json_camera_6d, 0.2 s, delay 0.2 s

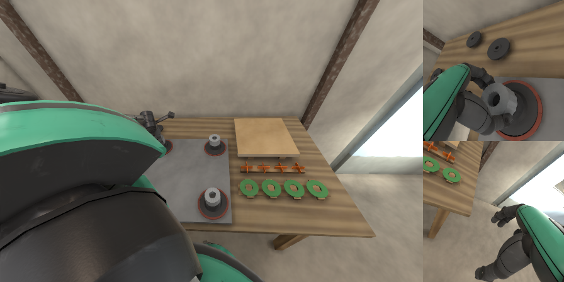R 518 284 198, 5 70 71, 35 -68 65, 84, tips 15 -3 124, 24 96 125, 6 96 125, -10 40 66, -22 39 59. L -290 -7 764, 5 71 71, 58 56 -60, 49, tips 24 -15 124, 21 -80 125, 4 -77 124, -10 -42 56, -22 -42 51. Base. Head 45 42. Camera 583, -5 -71 -70
{"right": {"position": [0.518, 0.284, 0.198], "rotation": [-0.936, -0.217, 0.276, 0.348, -0.677, 0.648], "gripper": 0.084, "thumb": [0.015, -0.003, 0.124], "index": [0.024, 0.096, 0.125], "middle": [0.006, 0.096, 0.125], "ring": [-0.010, 0.040, 0.066], "little": [-0.022, 0.039, 0.059]}, "left": {"position": [-0.290, -0.007, 0.764], "rotation": [0.814, -0.438, 0.383, 0.580, 0.557, -0.595], "gripper": 0.049, "thumb": [0.024, -0.015, 0.124], "index": [0.021, -0.080, 0.125], "middle": [0.004, -0.077, 0.124], "ring": [-0.010, -0.042, 0.056], "little": [-0.022, -0.042, 0.051]}, "base": [0.000, 0.000, 0.000], "head": [0.787, 0.733]}

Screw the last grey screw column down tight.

{"right": {"position": [0.518, 0.282, 0.200], "rotation": [-0.936, -0.215, 0.277, 0.348, -0.676, 0.650], "gripper": 0.085, "thumb": [0.015, -0.003, 0.124], "index": [0.024, 0.096, 0.125], "middle": [0.006, 0.097, 0.125], "ring": [-0.010, 0.041, 0.065], "little": [-0.021, 0.039, 0.059]}, "left": {"position": [-0.286, -0.002, 0.770], "rotation": [0.924, -0.298, 0.241, 0.381, 0.635, -0.672], "gripper": 0.033, "thumb": [0.019, -0.048, 0.116], "index": [0.022, -0.062, 0.122], "middle": [0.006, -0.063, 0.121], "ring": [-0.010, -0.043, 0.056], "little": [-0.021, -0.042, 0.051]}, "base": [0.000, 0.000, -0.001], "head": [0.786, 0.733]}
